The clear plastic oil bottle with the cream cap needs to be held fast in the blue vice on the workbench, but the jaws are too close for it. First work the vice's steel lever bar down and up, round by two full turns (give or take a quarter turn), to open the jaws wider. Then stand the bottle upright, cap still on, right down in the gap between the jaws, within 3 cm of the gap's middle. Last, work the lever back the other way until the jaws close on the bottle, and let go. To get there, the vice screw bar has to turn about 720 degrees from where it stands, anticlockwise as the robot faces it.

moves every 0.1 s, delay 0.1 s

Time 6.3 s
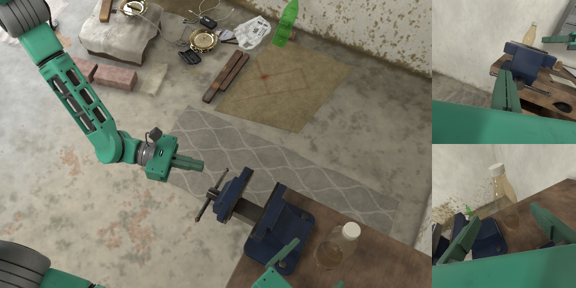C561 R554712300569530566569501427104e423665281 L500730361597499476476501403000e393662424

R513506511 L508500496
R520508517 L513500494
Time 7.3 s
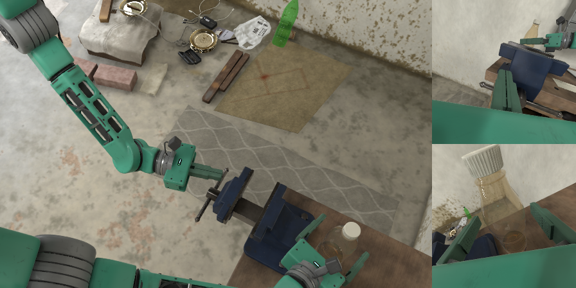C561 R573720317569530566569501427104e445660282 L512730355597499476476500403000e398666415

hold
R499501500
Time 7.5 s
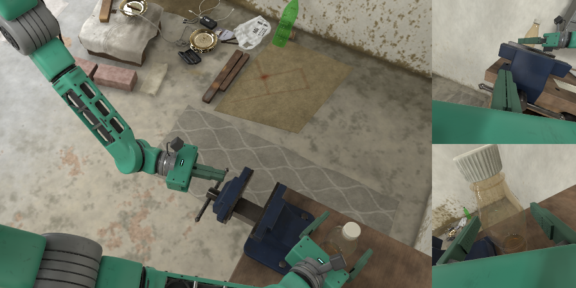C561 R574721318569530566569501427104e445660282 L513731355597499476476501403000e399666415

hold
hold
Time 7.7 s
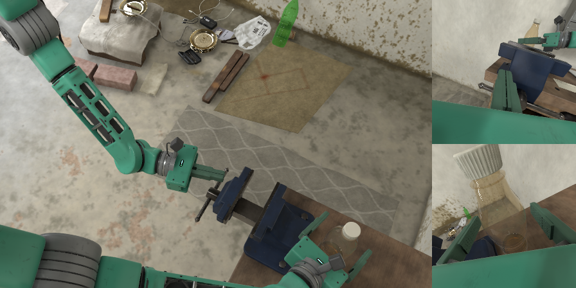C561 R574721318569530566569501427104e445660282 L512731355597499476476501403000e399666415

R500500500500500500460 L503510505
R500500500500500500460 L505523509
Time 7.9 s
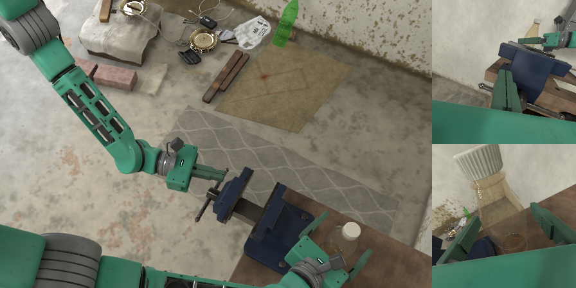C561 R574721318569530566569501427104e445660282 L513732355597499476476501403000e399666414

R500500500500500500460 L503536506
L498541497
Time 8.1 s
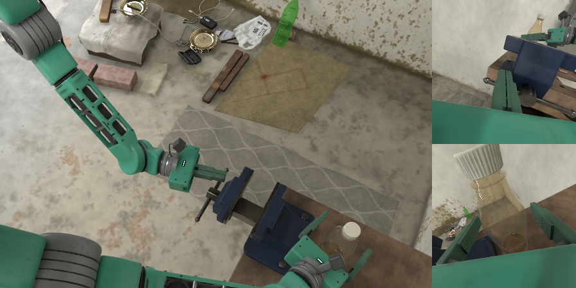C561 R574721318569530566569501427101e445660283 L513739357597498476476500403000e402668411

L491546486
R501500499500500499460 L484540475
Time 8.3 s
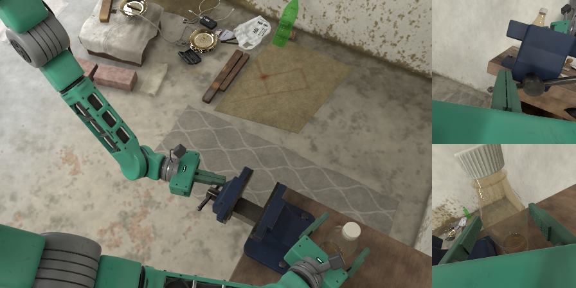C561 R574721318569530566569501427089e445660283 L512746355597498476476500403000e408671407

R499500499500500500460 L479523465
R499500499500500500460 L477507459
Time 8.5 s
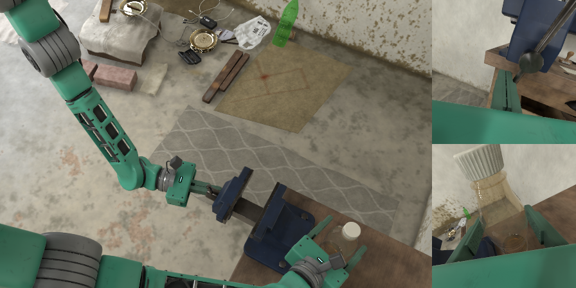C561 R574721319569530566569501427071e445660283 L509751349597498476476500403000e413672402

R500499499500500500460 L478489459
R499501498500500500460 L480475460
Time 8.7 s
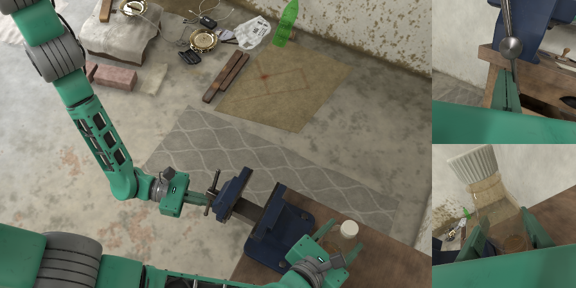C561 R574721319569529566569501427060e445660283 L504751343597499477477500403000e414672400

R499501498499500500490e500501500 L486461470e489490518
R499500498499500500490 L493454483
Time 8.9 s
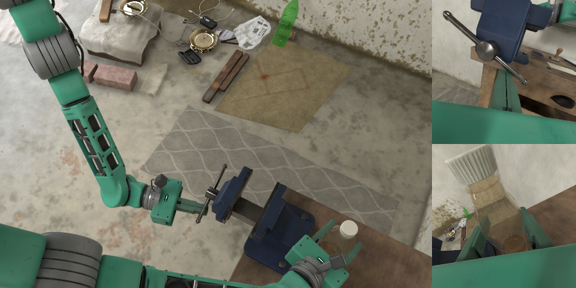C561 R574721318569529566569500427059e445660283 L501744337597500476476501403000e412671403

R500494499499500500490 L502452500
R500485499500500500500 L510455513
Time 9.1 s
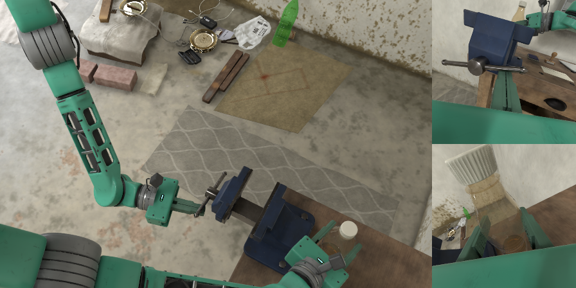C561 R574720318569530565569500427058e445660283 L501736336597501476476501403000e409668410

R501472499 L518464527
R502463500 L521480538
